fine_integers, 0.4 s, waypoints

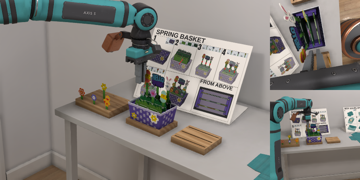R 453 -479 163, 0 -1 -100, -92 39 0, 10. Camera -977 -875 735, 89 26 -38, 29 -96 3
45254,-47917,16292,17321,-26177,105,951

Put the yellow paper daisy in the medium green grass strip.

52140,-32835,12777,17344,-26206,94,2051
